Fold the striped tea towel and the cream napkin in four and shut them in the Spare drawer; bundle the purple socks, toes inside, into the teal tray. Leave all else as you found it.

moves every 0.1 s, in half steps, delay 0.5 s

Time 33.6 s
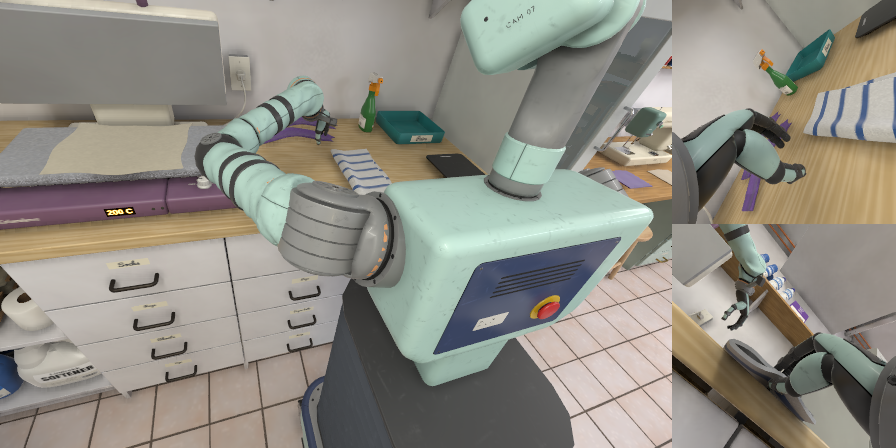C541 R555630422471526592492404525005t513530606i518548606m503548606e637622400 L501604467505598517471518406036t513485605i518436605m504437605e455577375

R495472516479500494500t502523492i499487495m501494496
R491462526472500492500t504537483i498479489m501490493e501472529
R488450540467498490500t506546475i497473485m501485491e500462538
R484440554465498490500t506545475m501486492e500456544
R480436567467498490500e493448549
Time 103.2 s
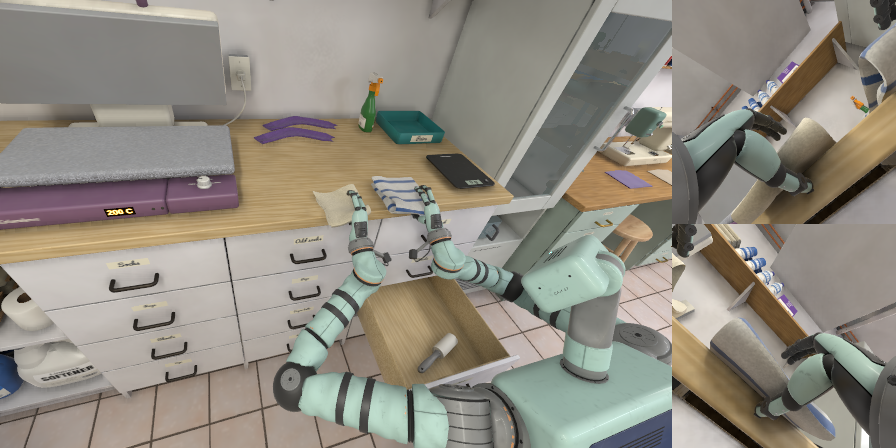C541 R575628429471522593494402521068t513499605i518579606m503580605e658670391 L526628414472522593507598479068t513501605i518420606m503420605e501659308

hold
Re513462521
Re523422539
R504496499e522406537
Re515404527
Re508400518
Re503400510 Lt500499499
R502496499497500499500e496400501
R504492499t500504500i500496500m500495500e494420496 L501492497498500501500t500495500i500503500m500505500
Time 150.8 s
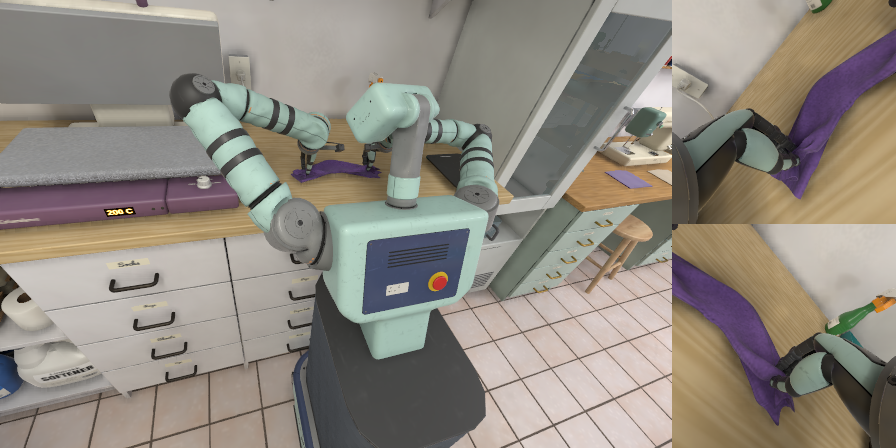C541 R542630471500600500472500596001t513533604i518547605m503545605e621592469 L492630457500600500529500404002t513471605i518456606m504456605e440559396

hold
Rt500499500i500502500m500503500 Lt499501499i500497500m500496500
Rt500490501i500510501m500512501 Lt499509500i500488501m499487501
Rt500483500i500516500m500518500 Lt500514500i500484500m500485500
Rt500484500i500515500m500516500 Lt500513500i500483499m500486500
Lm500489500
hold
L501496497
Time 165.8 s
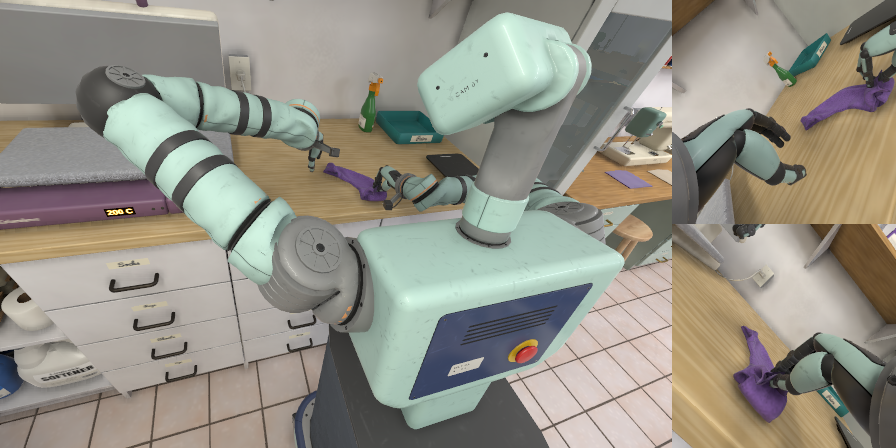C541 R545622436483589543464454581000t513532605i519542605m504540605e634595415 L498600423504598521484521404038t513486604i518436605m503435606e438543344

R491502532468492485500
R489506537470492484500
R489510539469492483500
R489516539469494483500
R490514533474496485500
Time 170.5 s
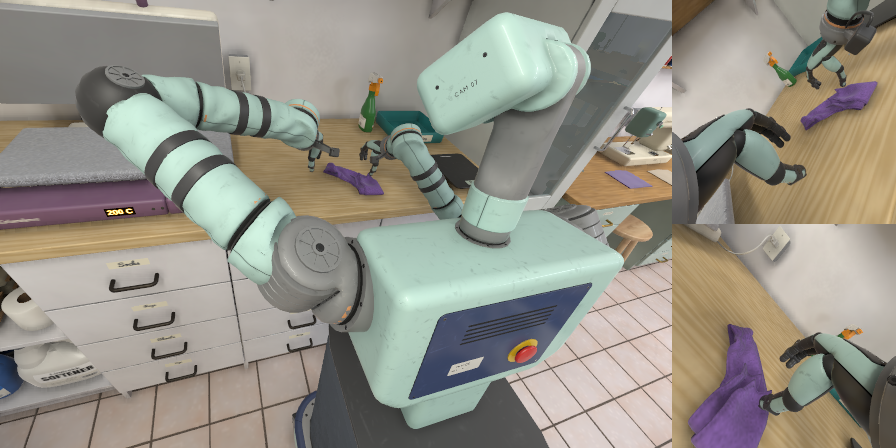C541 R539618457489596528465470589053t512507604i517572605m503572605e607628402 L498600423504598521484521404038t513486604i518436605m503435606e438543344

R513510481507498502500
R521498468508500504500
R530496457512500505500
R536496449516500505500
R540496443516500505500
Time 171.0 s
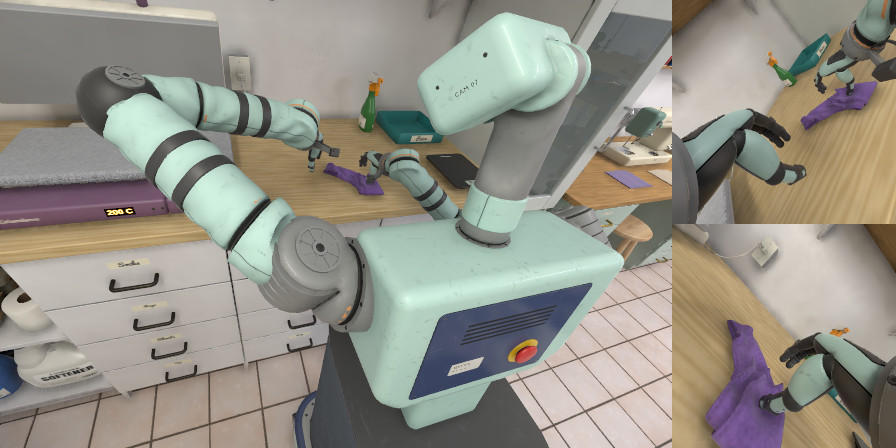C541 R539626456486591539469459586053t512507604i517572605m503572605e614633397 L498600423504598521484521404038t513486604i518436605m503435606e438543344

R540496443516500505500t500498500e554516459
R539496443517500507500e555512461
R536498449514500506500t500497500e548510461
R529498459512500505500e538508467
R522488470514502504500e531502478
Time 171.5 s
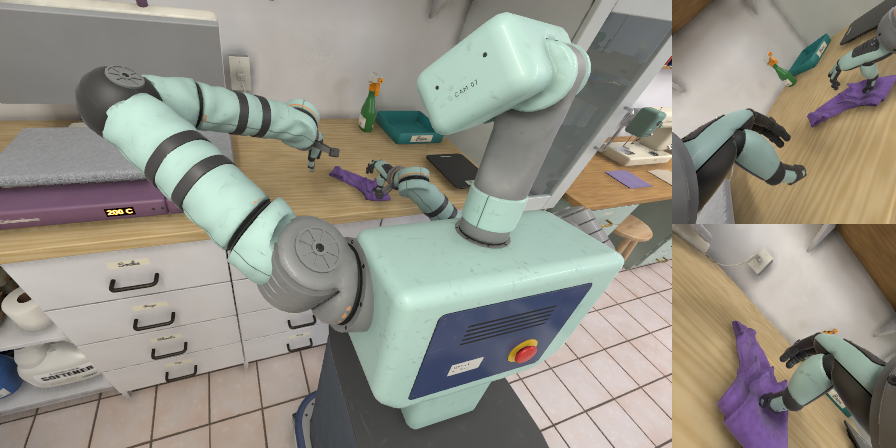C541 R546626446482585549470448580051t513508604i517572605m503572605e624640388 L498600423504598521484521404038t513486604i518436605m503435606e438543344

R516468478521502508500t500497500
R512458477528500510500
R512470465528500508500t500501500
R507484451522498510500t500501500e504534421
R511494444523498512500e456574310
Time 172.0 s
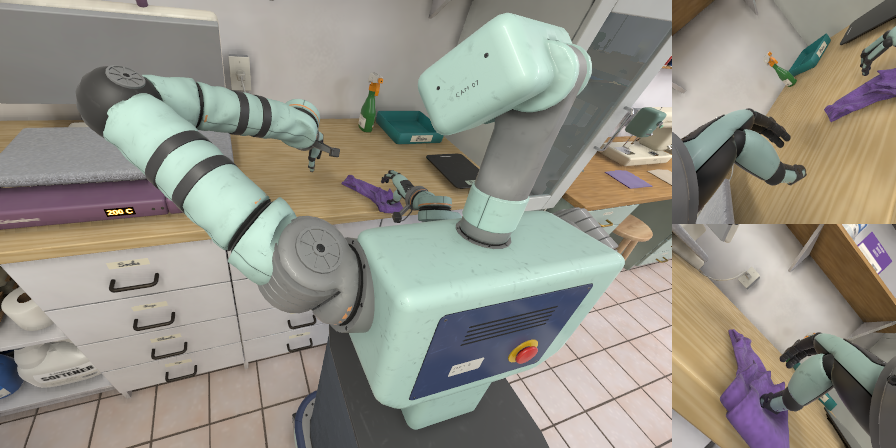C541 R555625433477577560473436572051t513508604i517572605m503572605e637642378 L498600423504598521484521404038t513486604i518436605m503435606e438543344

R525506440531502511500e450560260
R530528442535506510500e490512306
R517566461533504510500e525484387
R503582489530498509500e530484457
R495558512523496507500
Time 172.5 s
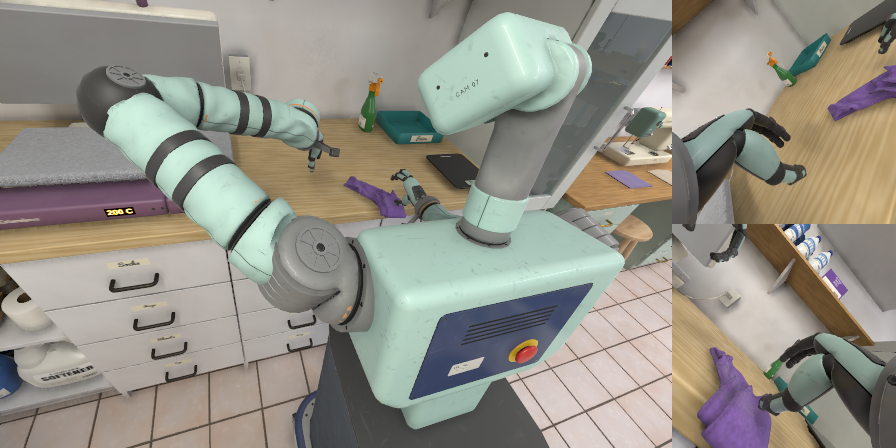C541 R557618424470559575479419555053t513506604i517572605m503572605e637650356 L498601423504598521484521404038t513486604i518436605m503435606e438543344

R491524526516498505500
R491502532512500505500
R494494527
R498494513
hold
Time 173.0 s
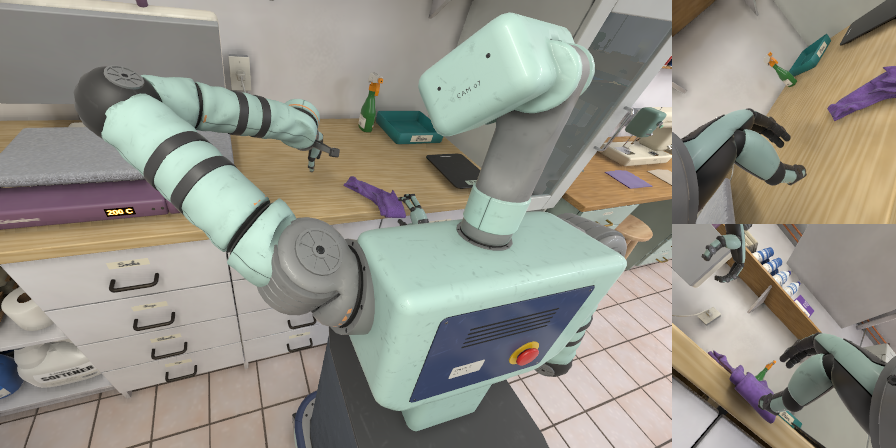C541 R561631415467533589488406531053t513506604i517572605m503572605e640650330 L498600423504598521484521404038t513486604i518436605m503435606e438543345

R501496497
hold
Re510498518
R499496498e536488560
Re552476597
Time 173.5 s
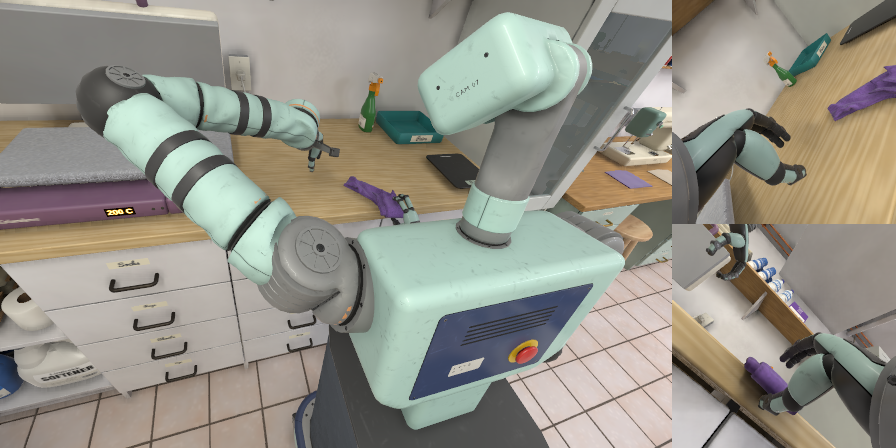C541 R560632422466526591491403524053t513506604i517572605m503572605e638651336 L498600423504598521484521404038t513486604i518436605m503435606e438543344

Re550464610
R502500499500500500500e539458614
Re525452612
Re513450607
Re502446604
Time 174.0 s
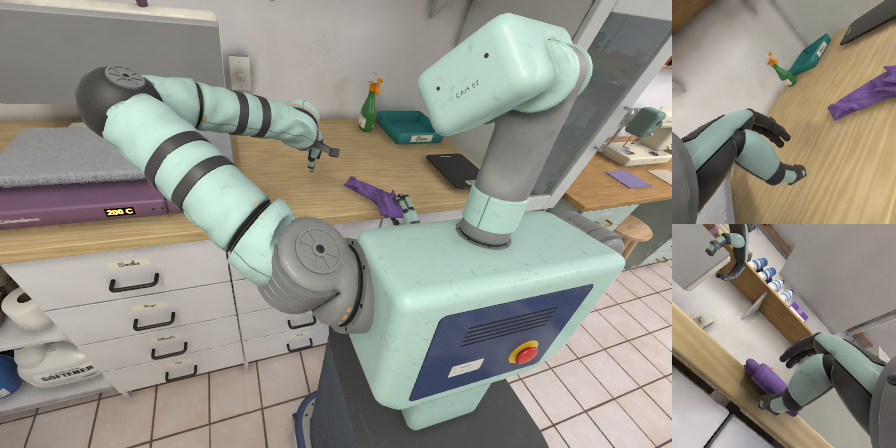C541 R559631422466526591491403524053t513506604i517572605m503572605e645648348 L498600423504598521484521404038t513486604i518436605m503435606e438543344

Re491444597
Re486450582
hold
hold
hold
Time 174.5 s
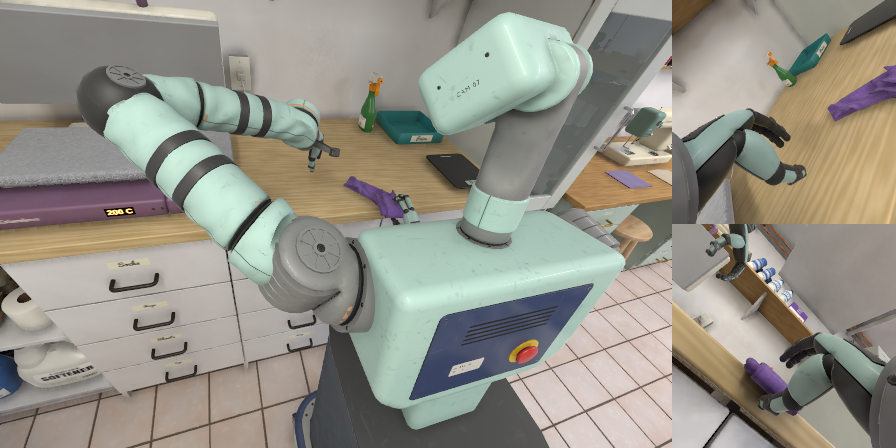C541 R560632422466525591491403524053t513506604i517572605m503572605e651635377 L498601423503598521484521404038t513486604i518436605m503435606e438543344

R501494496t500504500i500496500m500496500
Rt500505500i500495500m500495500
R501494497t500505500i500495500
R501494497t500505500i500495500m500495500
R501494497t500504500i500495500m500495500
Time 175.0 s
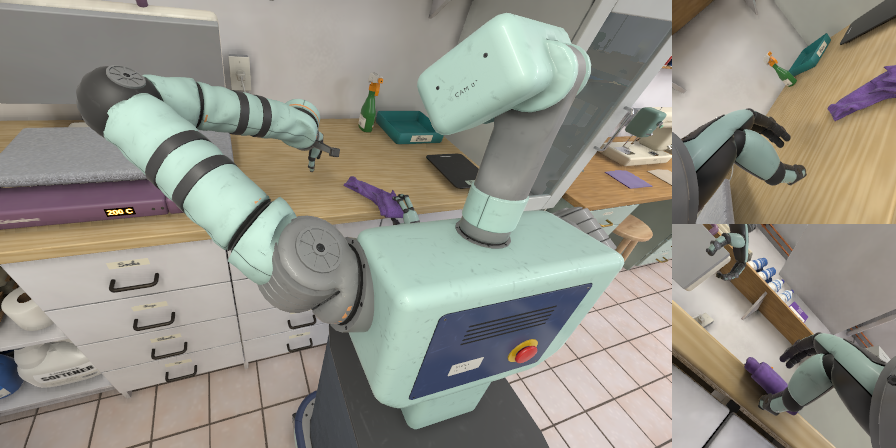C541 R560631422466525591491403524053t513506604i517572605m503572605e649629388 L498600423504598521484521404038t513486604i518436605m503435606e438543344

R499494498t500504500i500495500m500495500
R499494498t500504500i500495500m500495500
Rt500504500i500496500m500495500e498494507
Rt500504500i500496500m500495500
Rt500504500i500496500m500496500
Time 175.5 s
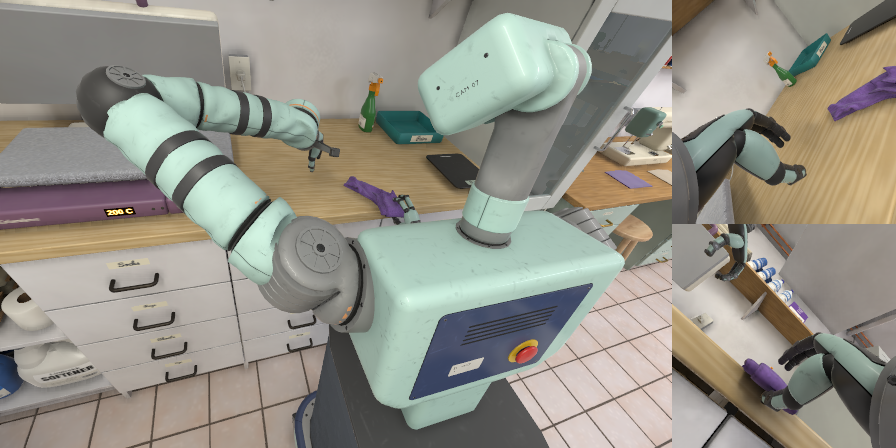C541 R560631422466526591491403524039t513513604i517565605m503565605e649629387 L498600423504598521484521404038t513486604i518436605m503435606e438543344

Rt500504500i500496500m500496500
R502496499t500505500i500496500m500496500
R501496502t500505500i500496500m500496500
R499496503t500505500i501496500m500495500
R499496504t500505500i501495500m500495500
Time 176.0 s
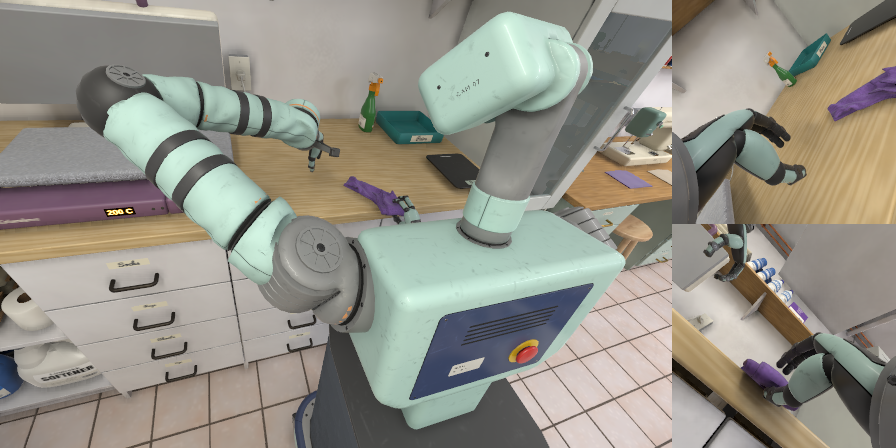C541 R560630422466526591491403524027t513518605i517558605m503558605e649628388 L498601423504598521484521404038t513486604i518436605m503435606e438543344

R499496504t499505500i500495500m500495500
R497496505t499505500i500495500m500495500
R497496505499500498500t500505500i500495500m500495500
R497488505492500496500t500505500i500495500m500495500
R496480506484500495500t500506500i500494500m500495500
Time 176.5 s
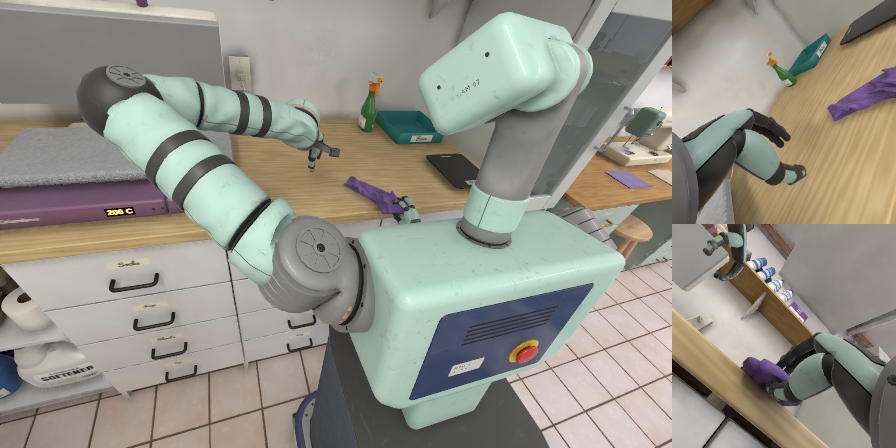C541 R559630423466526591491403524014t513525605i518552605m503551605e649628389 L498600423504598521484521404038t513486604i518436605m503435606e438543344

R492472507474500491500t500507499i500493499m500494499
R490468509469500489500t500504499i500492498m500493499e494484521
R488468514467498488500t500506499i499495499m500496499e492478528
R485470518468494485500t502521493i498488495m501494496
R482472516468492485500t504535484i497480490m502490493
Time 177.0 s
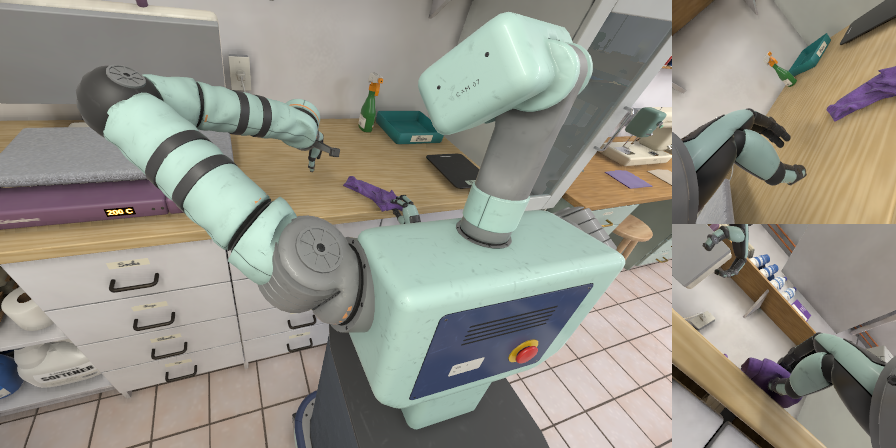C541 R558628425467532589489405530005t513528606i518547606m503545606e649626390 L498600423504598521484521404038t513486604i518436605m503435606e438543344

R483474518469492487500t506544475i497474485m502486491
R480476521469490487500e484464537
R478478522469490487500e481458540
R478482524468488485500t506543476
R478484524470486484500
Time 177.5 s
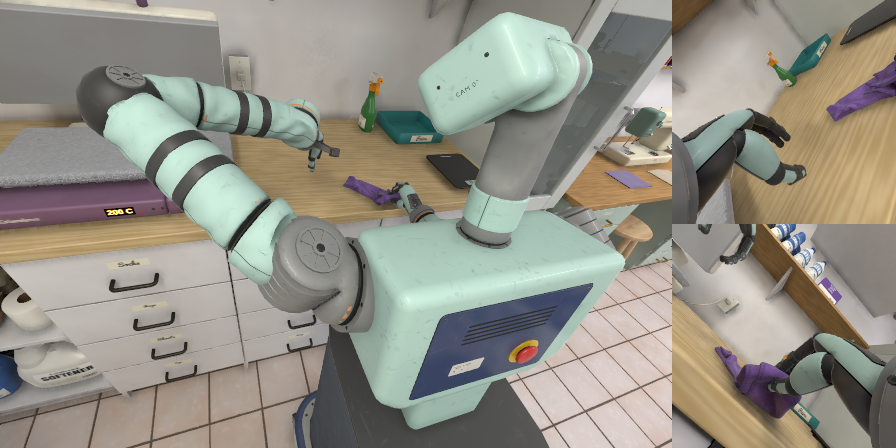C541 R555622429470561574476421556003t512527606i518542605m504543606e647621397 L498600423504598521484521404038t513486604i518436605m503435606e438543344

R480488521472486484500
R481490521473484481500
R481492521473482481500
R480494521473482481500
R478494522475484481500
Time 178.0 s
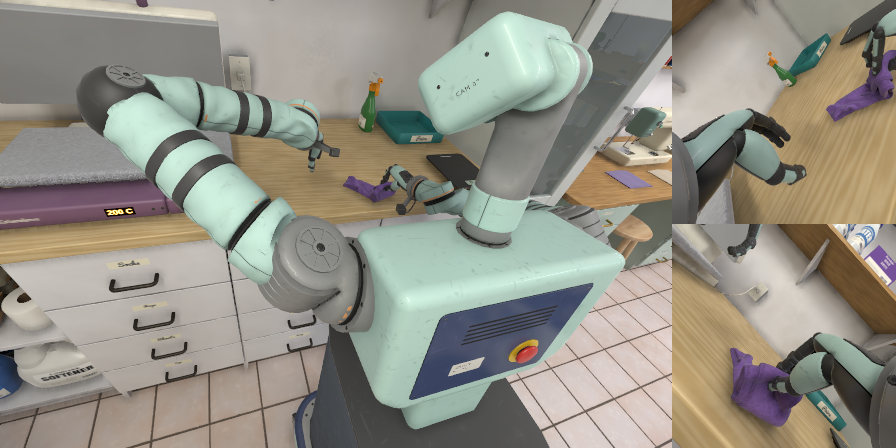C541 R548618435474583549460444572002t512528606i518542605m503543605e642610406 L498601423504598521484521404038t513486604i518436605m503435606e438543344

R478496522476484483500
R480500521474482483500
R480502523473482481500
R475506527475484481500
R469512529476486478500
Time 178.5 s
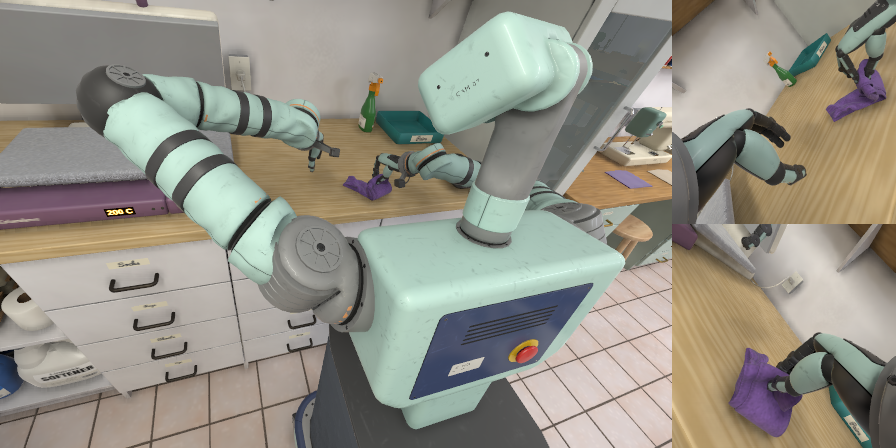C541 R543617440485596524440472575002t513528606i518542605m503542605e637597414 L498600423503598521484521404038t513486604i518436605m503435606e438543344

R468520531477486476500
R469524529480488477500
R474522523483490480500
R481516519489492485500
R490508509493496492500
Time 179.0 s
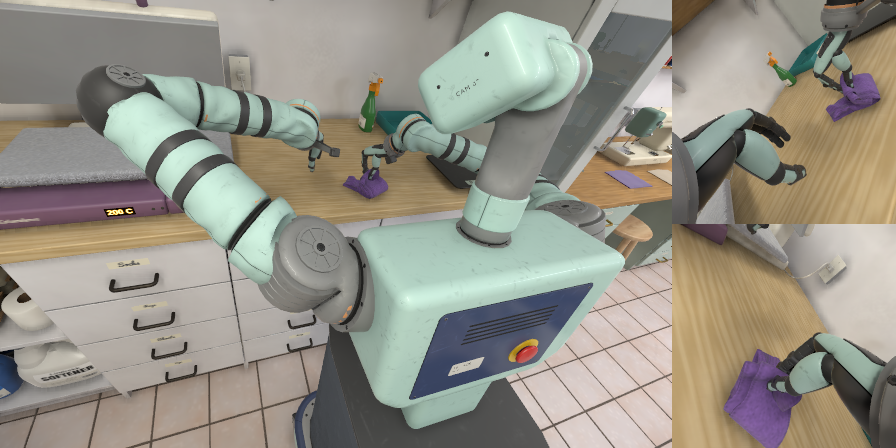C541 R536620447502600498427503568002t513527606i518542605m503542605e624590419 L498600423503598521484521404038t513486604i518436605m503435606e438543344

R500500500
hold
hold
hold
hold
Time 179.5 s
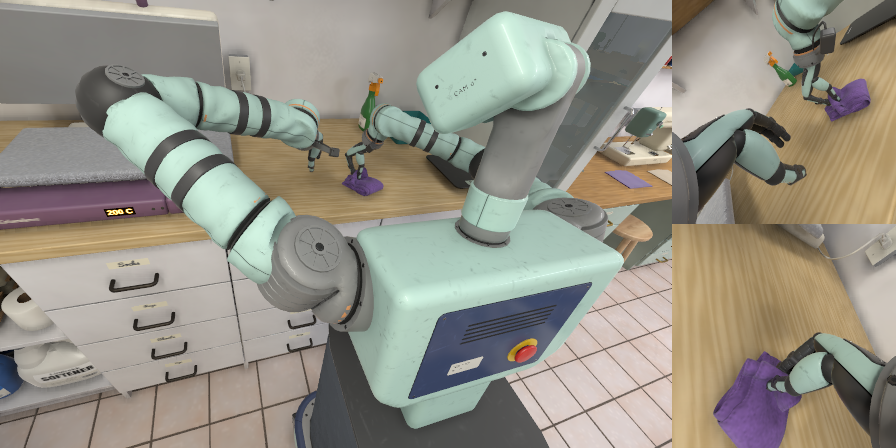C541 R530626453519597485423525559002t514527606i518542605m503541605e609587420 L498601423504598521484521404038t513486604i518436605m503435606e438542344

hold
R494496502t504542477i497477487m501490494
R489496506t501522493i499496499m500507502
R489496506t499484501i501529503m500533504
R491496505t499463497i500546499m499542501
R492494502t500455496i500544496m500537498
R494494502t500470495i500526495m500520497
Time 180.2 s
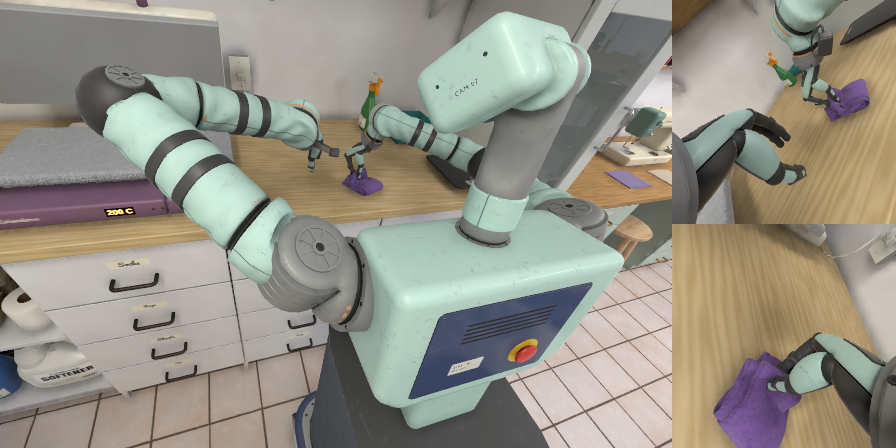C541 R530626453519597485424525560002t514527606i518542605m503541605e608587420 L498601423504598521484521404038t513486604i518436605m503435606e438543344

R496496501t500489497i500508497m500510497
R498494501503500501500i500502499m500504499
R498480501506506504500
R501464497507514508500
R506454494509522510500
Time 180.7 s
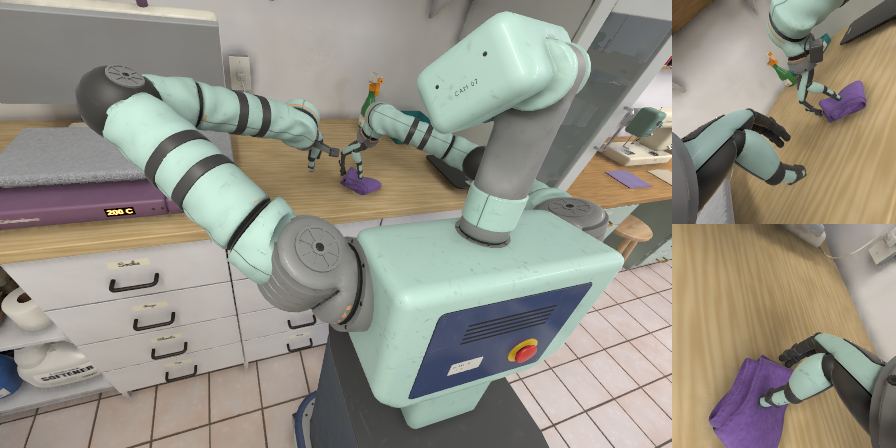C541 R527625455519597485423525559077t513494605i518585606m503583607e604587420 L498601423504598521484521404038t513486604i518436605m503435606e438543344

R509454489512528511500
R511466488511532507500
R510480491507534502500
R510486491504536501500
R509488489504536501500
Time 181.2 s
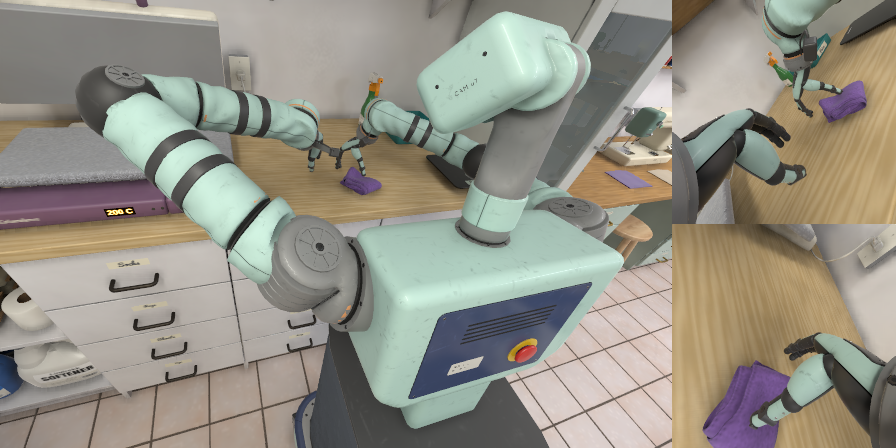C541 R526620455514598487427519566081t513489603i518589604m503589605e607584421 L498601423504598521484521404038t513486604i518436605m503435606e438543344

R511488488506536500500
R512488486506536500500
R514490485504536501500
R512490486505534503500
R512490486504534501500
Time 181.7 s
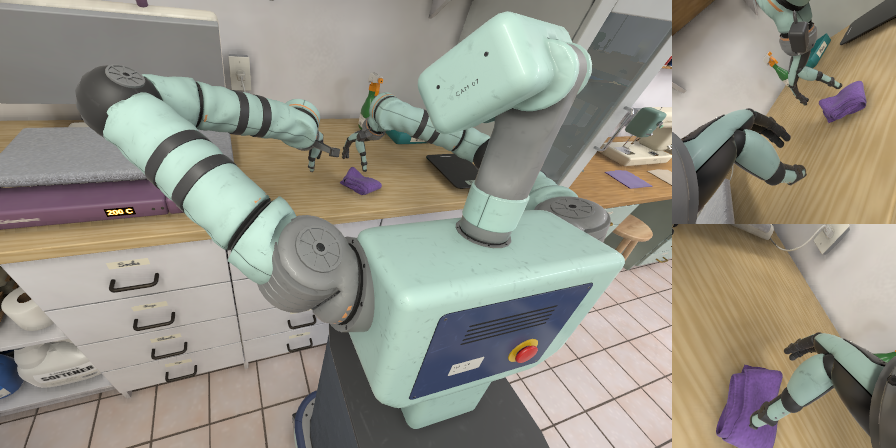C541 R528614453507599492451510587081t513489603i518589604m503589605e610579421 L498601423504598521484521404038t513486604i518436605m503435606e438543344

R512488486504536501500
R512488486506536500500
R512490486506536500500
R514490485504536501500
R514488485504536501500
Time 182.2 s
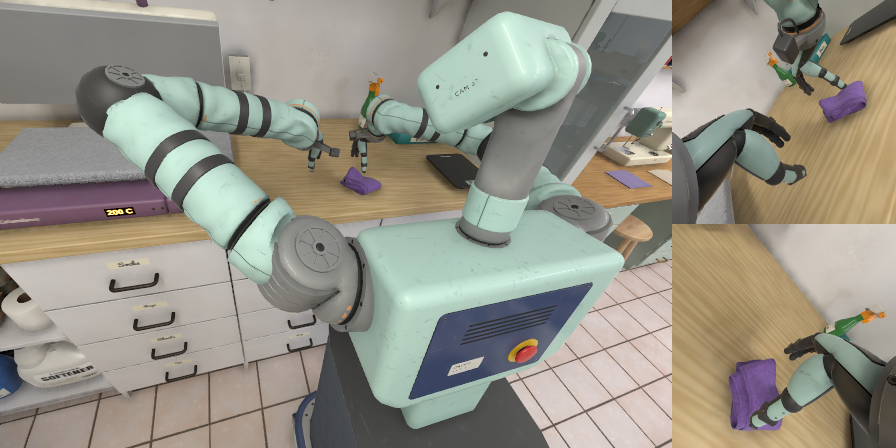C541 R531612450503600496483505598081t513489603i518589604m503589605e608572421 L498600423504598521484521404038t513486604i518436605m503435606e438543344

R512488486504536501500
R510490486504534501500
R511490488504530501500
R510492491504524501500
R504494492
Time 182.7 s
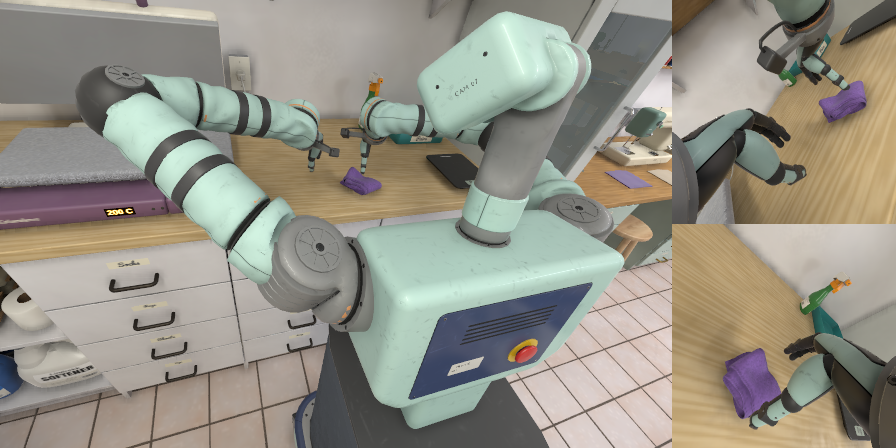C541 R534610447502600500517499599081t513489603i518589604m503589605e604563420 L498600423504598521484521404038t513486604i518436605m503435606e438543344

R503494495500504500500
hold
R502498499
hold
hold
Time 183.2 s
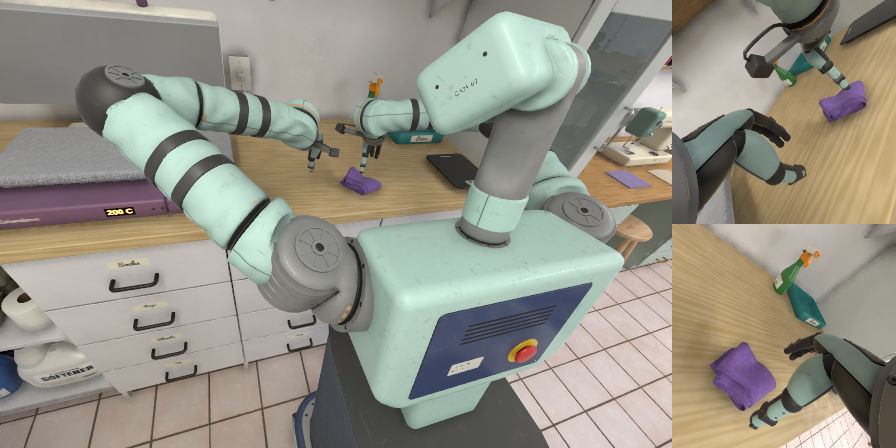C541 R537608444501600504543496590081t513489603i518589604m503589605e600555418 L498600423504598521484521404038t513486604i518436605m503435606e438543344

hold
hold
hold
hold
hold
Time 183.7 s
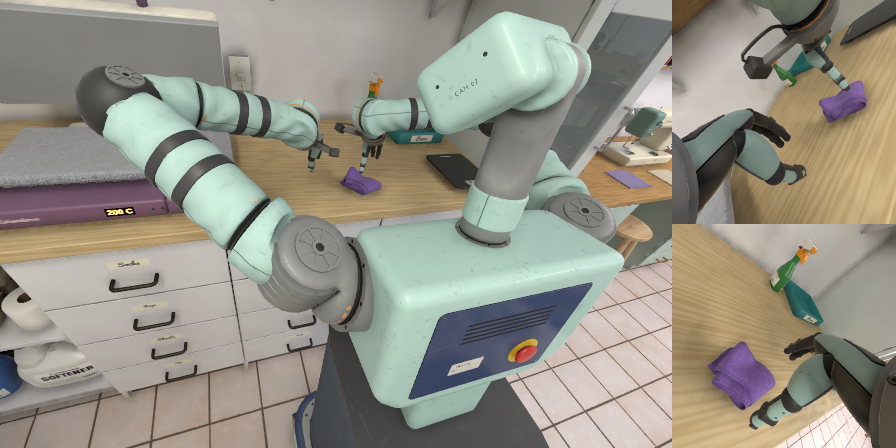C541 R537608444501600504544496590081t513489603i518589604m503589605e600555418 L498600423504598521484521404038t513486604i518436605m503435606e438543344

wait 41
R499518511498502501500
R495538525496506501500
R493546530494506502500e482552508
R491548526494506502500e485554507
R497550516e491550505
R501552504
R503548497
R503542495
R501530497
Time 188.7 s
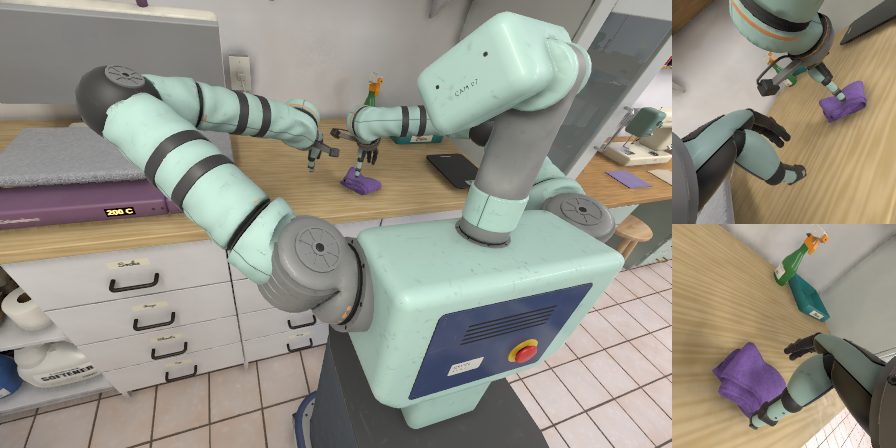C541 R535618450501600499548500588081t513489603i518589604m503589605e597565420 L498601423504598521484521404038t513486604i518436605m503435606e438543344

R502522499
R504510499
hold
hold
hold
